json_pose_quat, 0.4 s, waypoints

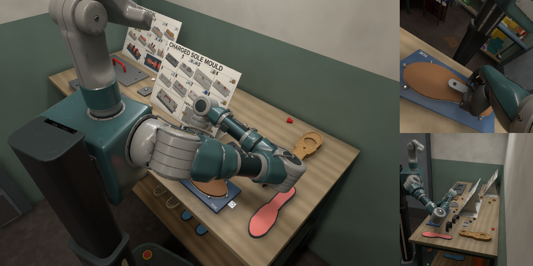R 270 -84 37, -3 -10 -99, -94 33 0, 9, tips 17 30 107, 18 62 109, 6 45 63, -10 43 56, -22 42 51. Base. Camera -270 -401 772, 65 34 -68, 46 -89 -1
{"arm": {"position": [0.270, -0.084, 0.037], "rotation": [0.043, 0.578, -0.814, 0.032], "gripper": 0.009, "thumb": [0.017, 0.030, 0.107], "index": [0.018, 0.062, 0.109], "middle": [0.006, 0.045, 0.063], "ring": [-0.010, 0.043, 0.056], "little": [-0.022, 0.042, 0.051]}, "base": [0.000, 0.000, 0.000]}

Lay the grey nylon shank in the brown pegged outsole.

{"arm": {"position": [0.269, -0.085, 0.026], "rotation": [0.045, 0.578, -0.814, 0.030], "gripper": 0.000, "thumb": [0.017, 0.036, 0.103], "index": [0.019, 0.055, 0.105], "ring": [-0.010, 0.042, 0.056], "little": [-0.021, 0.041, 0.052]}}
